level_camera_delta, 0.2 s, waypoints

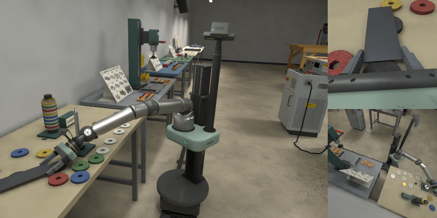R -490 583 846, -64 46 -62, -70 0 71, 76. Base. Camera 601, 1 33 94, 100 -3 0

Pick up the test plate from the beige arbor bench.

R500498500499500499490
